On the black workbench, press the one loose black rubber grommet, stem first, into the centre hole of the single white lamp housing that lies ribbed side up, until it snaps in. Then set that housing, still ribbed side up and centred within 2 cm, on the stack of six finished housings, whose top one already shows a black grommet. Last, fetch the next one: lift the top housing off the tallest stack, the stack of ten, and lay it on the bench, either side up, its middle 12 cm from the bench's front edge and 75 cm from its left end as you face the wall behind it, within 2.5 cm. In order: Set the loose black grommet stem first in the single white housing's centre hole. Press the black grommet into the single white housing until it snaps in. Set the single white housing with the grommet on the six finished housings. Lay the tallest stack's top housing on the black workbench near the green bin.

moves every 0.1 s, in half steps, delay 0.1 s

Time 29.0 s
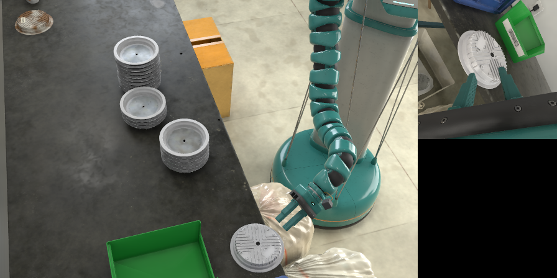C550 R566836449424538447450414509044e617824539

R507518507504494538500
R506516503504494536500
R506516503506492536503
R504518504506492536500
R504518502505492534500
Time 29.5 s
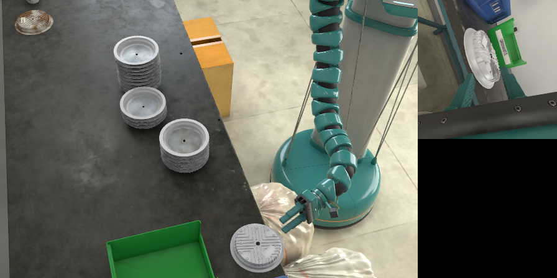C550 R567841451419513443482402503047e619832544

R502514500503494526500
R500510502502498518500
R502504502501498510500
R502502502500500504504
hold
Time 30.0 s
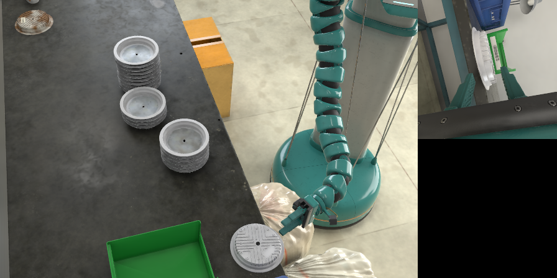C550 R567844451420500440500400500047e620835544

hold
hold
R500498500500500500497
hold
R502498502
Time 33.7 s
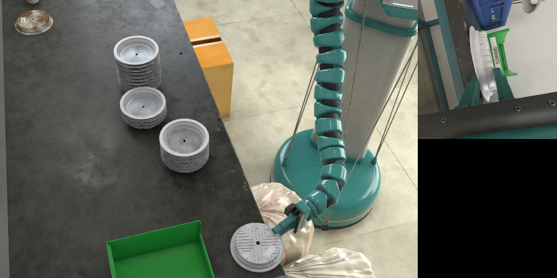C550 R559840445420502440499400499027e616832539

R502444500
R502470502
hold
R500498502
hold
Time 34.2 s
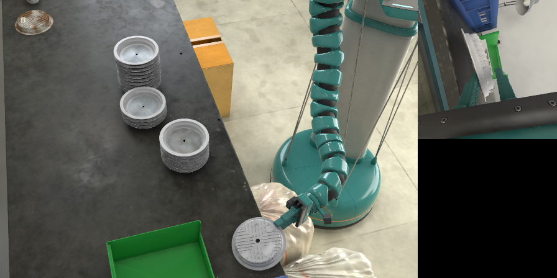C550 R559833445420500440500400500030e615831539

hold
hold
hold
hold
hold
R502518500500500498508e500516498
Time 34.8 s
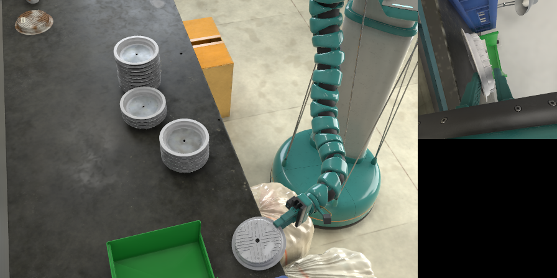C550 R559833445420499440501400500024e615831539

R502536500500500498512e504518498
R500540500
R504536500502500498517
R500532500
R502522500
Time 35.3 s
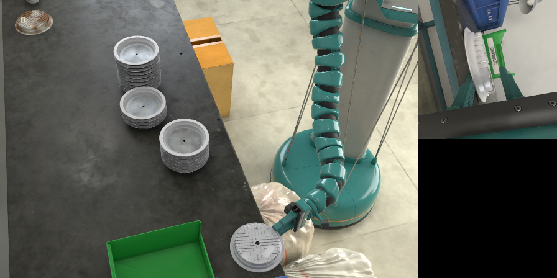C550 R559842445420500440500400500042e616834539

R502510500
hold
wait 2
R500498502500500500460
R500498502500500500460
R502498502500500500460
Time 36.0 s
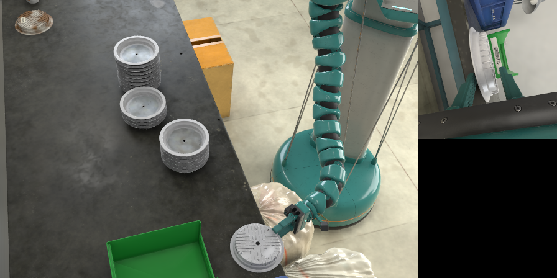C550 R559844445420500440500400500042e616834538

R502498502500500502468
hold
R502498500500500500500
R500484500
R500464502
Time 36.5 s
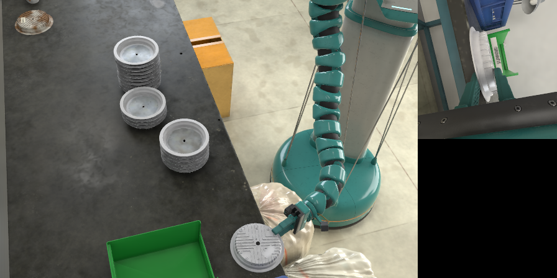C550 R560844445420500440500400500026e616834538

R500446502
R502442502
R500458502
R500480502
hold
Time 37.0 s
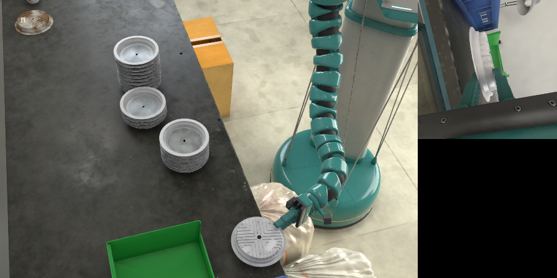C550 R559833445420501440499400499026e614833539

hold
R490480521e484520516
R476460545498502502500
R464442564498502502500e455524547
R455430575498504502500e455510551
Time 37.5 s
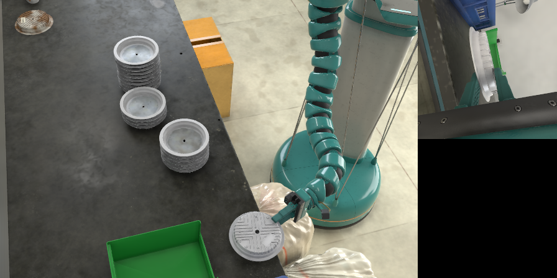C550 R556828451420501440500400499026e608837546

R450432583e445504554
R452434583498504504500
R449446588498506502500
R445458592
R443472596498504502500
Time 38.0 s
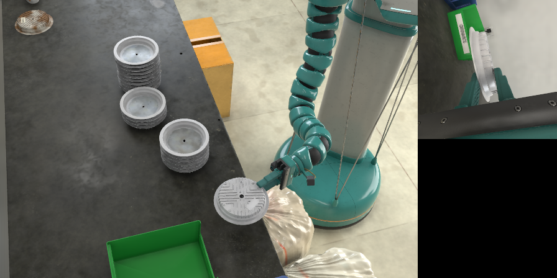C550 R543813474418502442499400499026e593837562

R442484598498506502500
R442492600
R442492600498504504500
R442496600498506502500
R444496600498506502500
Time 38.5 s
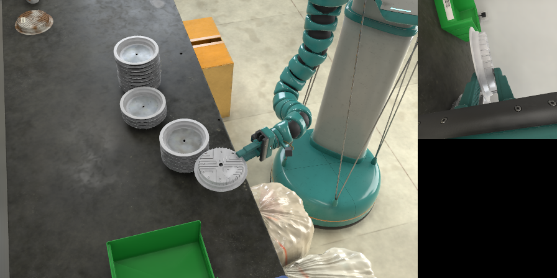C550 R530810498417501444500400500026e582839580

R442498602
R442496602498504502500e482510584
R442498602500506502500e492510579
R447496596
R458504577498504502500
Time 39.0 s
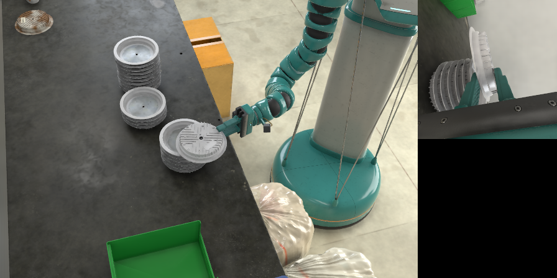C550 R513810527415500448500400499026e576841607

R473512553
R489508527
R497500510500502500500
hold
hold
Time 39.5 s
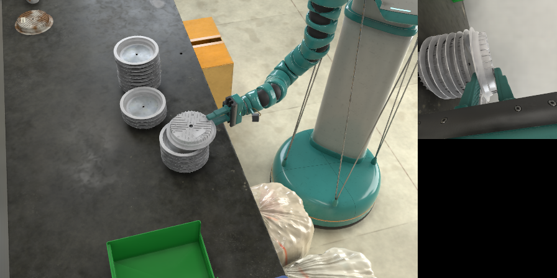C550 R507812537414500449500400500026e577842613

R503500494500508502500e496510478
R505504487500516502500
R508504481498520500500
R510504483498522500500
R511508485500520502500
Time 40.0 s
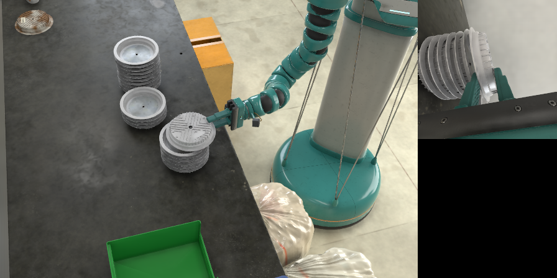C550 R508813534408500460500400500026e577844603

R507510491500514502500
R506508495500508500500
R504512500
R502508500
R502504500500500500521
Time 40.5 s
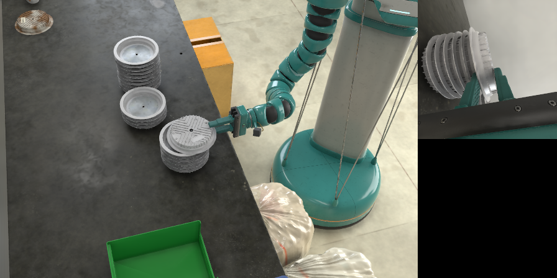C550 R509816532405499469501400500026e578845599

hold
hold
hold
hold
hold
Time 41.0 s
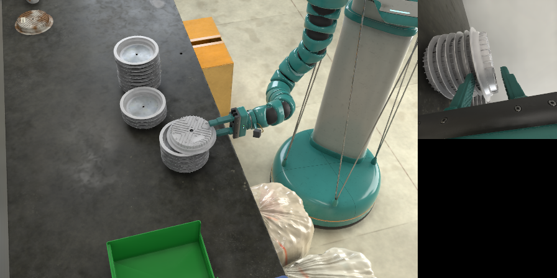C550 R509817532405500469500400500047e578845599

R506498501
R523496508
R540492514
R539480512
R525468506
